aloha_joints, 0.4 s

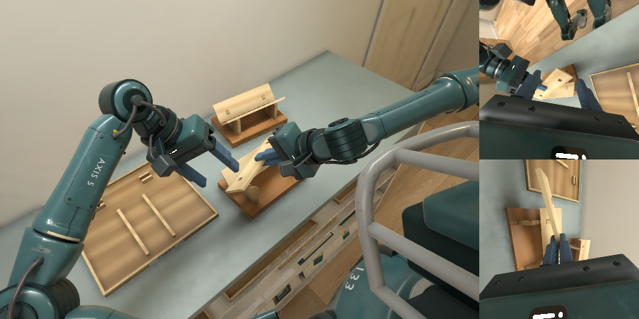R joints 125 22 -102 118 -107 52 -18, 438 69 147, 58 48 -66, 52 40 75, 5. L joints 118 56 -87 96 -39 97 -147, 381 188 219, -20 -53 -82, 29 77 -57, 69. Torso joints 256. Base. Camera 20 260 672, 63 -20 -75, -35 -94 -3
[2.060, 0.983, -1.513, 1.677, -0.679, 1.695, -2.568, 0.63, 2.183, 0.382, -1.780, 2.051, -1.860, 0.899, -0.316, 0.04, 0.256, 0.000, 0.000, 0.000]

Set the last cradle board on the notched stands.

[2.059, 0.983, -1.513, 1.679, -0.680, 1.694, -2.569, 0.63, 2.211, 0.315, -1.846, 2.060, -1.890, 1.063, -0.050, 0.00, 0.256, 0.000, 0.000, 0.000]
